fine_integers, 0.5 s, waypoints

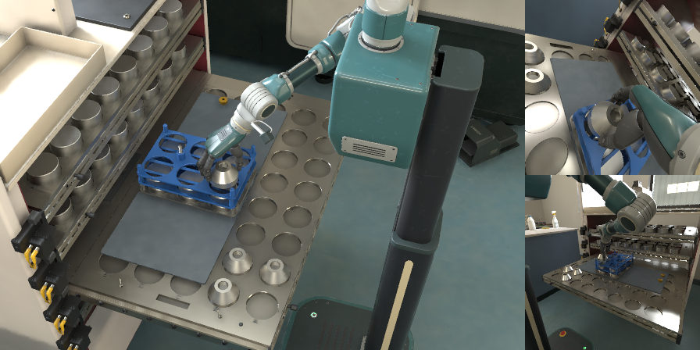R 408 -106 141, 1 1 -100, 78 62 2, 68, tips 14 5 125, 24 88 126, 6 87 125, -10 43 56, -22 42 51. Base. Camera -23 999 1394, 19 -66 -73, -96 -29 1
40802,-10588,14145,13656,28245,250,6784,1443,492,12481,2407,8845,12557,634,8707,12498,-1027,4310,5593,-2201,4180,5057,0,0,0

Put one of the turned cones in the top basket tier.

40855,-10694,12360,13555,28043,48,5285,1725,4240,11892,2230,6949,12405,625,7103,12205,-1040,4337,5581,-2163,4178,5053,1,4,0
